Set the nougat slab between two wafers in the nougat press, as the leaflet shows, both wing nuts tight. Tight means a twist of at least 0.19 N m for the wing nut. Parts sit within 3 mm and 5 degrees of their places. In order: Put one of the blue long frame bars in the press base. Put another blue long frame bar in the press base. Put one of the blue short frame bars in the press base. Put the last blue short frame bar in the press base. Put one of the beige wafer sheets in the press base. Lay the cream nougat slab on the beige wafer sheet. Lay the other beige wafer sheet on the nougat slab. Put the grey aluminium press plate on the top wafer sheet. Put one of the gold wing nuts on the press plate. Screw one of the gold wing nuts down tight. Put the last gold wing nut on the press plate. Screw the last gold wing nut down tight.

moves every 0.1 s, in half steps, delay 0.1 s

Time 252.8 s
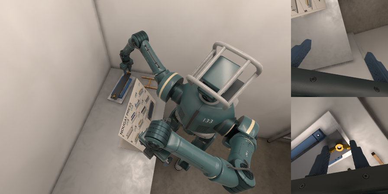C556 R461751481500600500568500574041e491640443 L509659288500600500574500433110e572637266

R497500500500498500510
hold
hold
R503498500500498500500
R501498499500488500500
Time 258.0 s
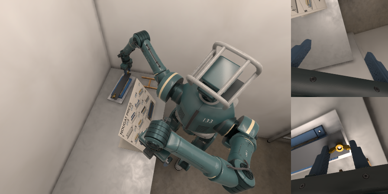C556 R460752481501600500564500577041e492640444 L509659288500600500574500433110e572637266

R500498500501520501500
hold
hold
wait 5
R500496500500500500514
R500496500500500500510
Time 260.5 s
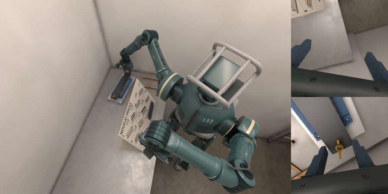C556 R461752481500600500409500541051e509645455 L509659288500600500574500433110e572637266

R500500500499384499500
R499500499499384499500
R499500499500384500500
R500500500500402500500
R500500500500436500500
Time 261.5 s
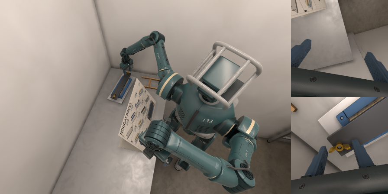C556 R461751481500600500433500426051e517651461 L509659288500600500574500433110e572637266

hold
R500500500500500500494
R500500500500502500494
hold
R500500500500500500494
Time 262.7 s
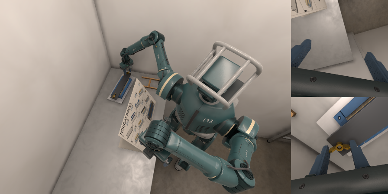C556 R461751481500600500418500443041e515650460 L509659288500600500574500433110e572637266

R497500500500616500500
R497500500501616501500
R499500499501616501500
R499500499500618500500
R499500499500618500500
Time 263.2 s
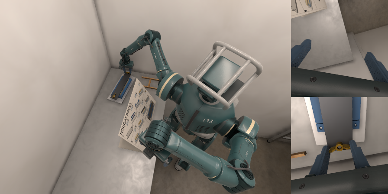C556 R461751481500600500409500541041e507644454 L509659288500600500574500433110e572637266

R499500499500616500500
R497500497500616500500
R497498497500616500500
R497498497500616500500
R499498499500616500500
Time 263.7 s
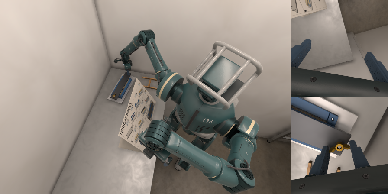C556 R461751481500600500500500600041e498640448 L509659289500600500574500433110e572637266

R499498499501618499500
R499498499501598499500
R499498499501566501500
R497498500501532501500
R497498500500512500500
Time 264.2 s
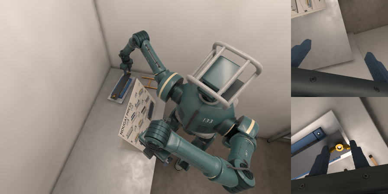C556 R460751481500600500566500575041e492640443 L509659288500600500574500433110e572637266

hold
hold
R500500500500500500500
hold
hold
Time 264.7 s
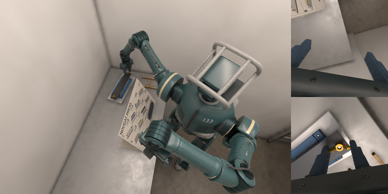C556 R461751481500600500568500573041e492640443 L509659288500600500574500433110e572637266

hold
R500500500500498500514
R500500500500498500510
R500500500500500500500
hold
R500500500
R500500500500488500500
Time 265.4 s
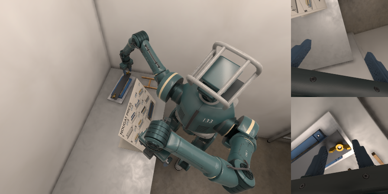C556 R460751481500600500568500573051e492640443 L509659288500600500574500433110e572637266

R499500501500474500500
R499500501500444500500
R500500500500410500500
R499498499500390500500
R499498499500384500500
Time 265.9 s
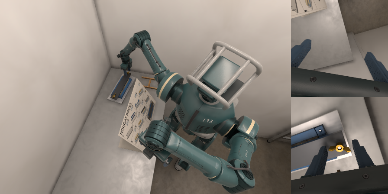C556 R460752481500600500525500597051e497640447 L509659288500600500574500433110e572637266

R500500500500384500500
R501502499500384500500
R500500500500384500500
R501500501500384500500
R501500501500384500500
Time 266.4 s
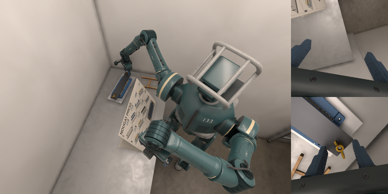C556 R460751480500600500429499570051e506643453 L509659288500600500574500433110e572637266

R500500500499384499500
R499498501499384499500
R499498501500384500500
R500500500500382500500
R501500499500384500500
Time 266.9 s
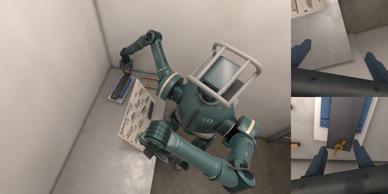C556 R461751481500600500407500463051e514649459 L509659288500600500574500433110e572637266

R500500497500412500500
R501500499500446500500
R500500500500476500500
hold
hold
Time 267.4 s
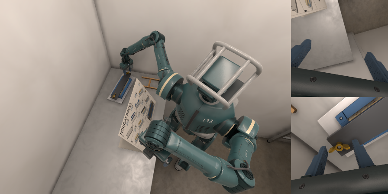C556 R461751481500600500433500426051e518652461 L509659288500600500574500433110e572637266

R500502500500500500494
hold
R500500500500500500494
hold
R499500499500500500494
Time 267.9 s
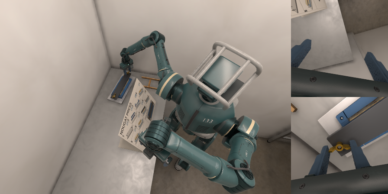C556 R461751481500600500433500426042e517652461 L509659288500600500574500433110e572637266

hold
R499500499500502500494
R499500499500510500500
R499500499500522500500
R499500499500556500500
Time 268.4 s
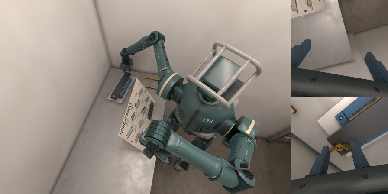C556 R461751481500600500425500434041e517651461 L509659288500600500574500433110e572637266

R499500499500592500500
R499500499500612500500
R499500499500616500500
R499500499500616500500
R499500499500616500500
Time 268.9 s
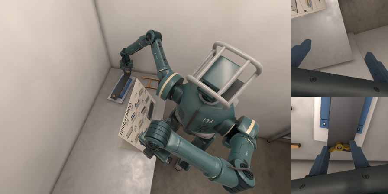C556 R461751481500600500402500517041e510646456 L509659288500600500574500433110e572637266

R499500499500616500500
R497500500500616500500
R497500500501616499500
R497500500501616499500
R496500499501618501500
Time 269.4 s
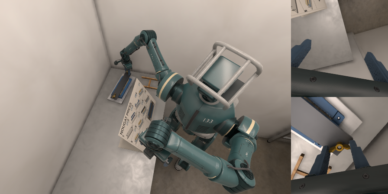C556 R461752481501600500465500594041e501642450 L509659288500600500574500433110e572637266

R496500499501618501500
R497500500501616501500
R497500500501614501500
R497500500501588501500
R497500500500556500500
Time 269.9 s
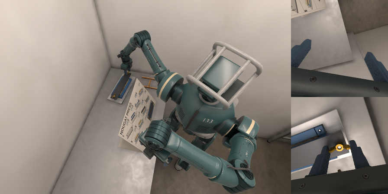C556 R460752481500600500562500578041e493640444 L509659288500600500574500433110e572637266

R497500500500526500500
hold
hold
R497500500500498500514
R497500500500498500510
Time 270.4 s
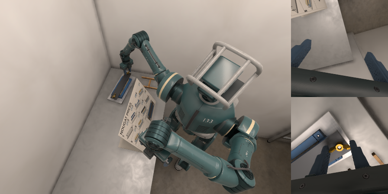C556 R460752481500600500568500573050e492640443 L509659288500600500574500433110e572637266

hold
hold
hold
R501500501500490500500
R500500500500476500500
R500500500500444500500
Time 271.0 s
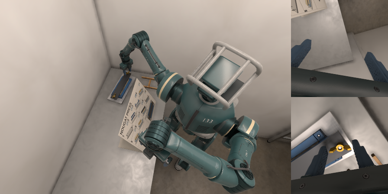C556 R460752481500600500562500579051e493640444 L509659288500600500574500433110e572637266

R500500500500410500500
R500500500500388500500
R500500500500384500500
R500498500500382500500
R500500500500384500500
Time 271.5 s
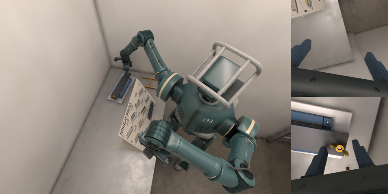C556 R460752481500600500474500596051e501641450 L509659288500600500574500433110e572637266

R500500500500384500500
R500500500500384500500
R500500500500384500500
R500500500500382500500
R500500500500384500500
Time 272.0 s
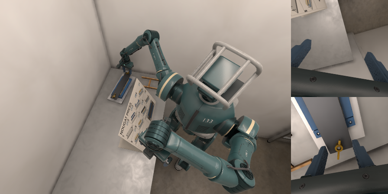C556 R460752481500600500403500525051e510646456 L509659288500600500574500433110e572637266

R499500499500384500500
R500500500501384499500
R501500501501386499500
R501500501499412499500
R500500500499444499500
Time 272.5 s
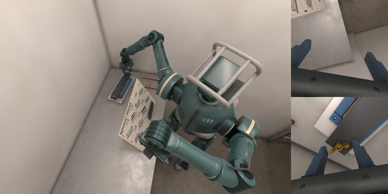C556 R461752481500600500425500434051e517651461 L509659288500600500574500433110e572637266

R500500500500474500500
hold
hold
R500500500500502500494
hold
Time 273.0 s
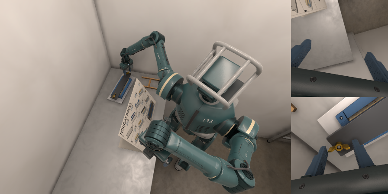C556 R461752481500600500433500426048e517652461 L509659288500600500574500433110e572637266

R499500501500500500494
R500500500500500500494
R499500499500500500494
hold
R499500499500500500494
R499500499500510500500
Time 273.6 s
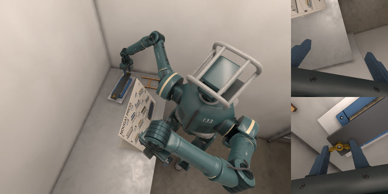C556 R461752481500600500433500426041e517652461 L509659288500600500574500433110e572637266

R499500499500524500500
R499500499500556500500
R499500499500590500500
R499500499500612500500
R499500499500618500500
